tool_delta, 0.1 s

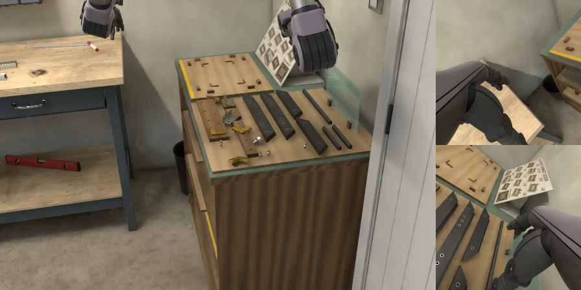R 268 618 1560, 9 100 -2, 5 1 100, 96, tips 15 -12 123, 26 105 124, 5 106 125, -16 106 122, -40 102 103. L -439 606 1966, 0 100 0, -9 0 -100, 96, tips 15 12 123, 26 -105 124, 5 -106 125, -11 -40 67, -27 -37 60. Base. Camera 843, -2 51 86, 100 4 0

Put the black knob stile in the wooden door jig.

R500500500500500500500 L500500500500500500500t500500500r500500500l500500500 B478516438
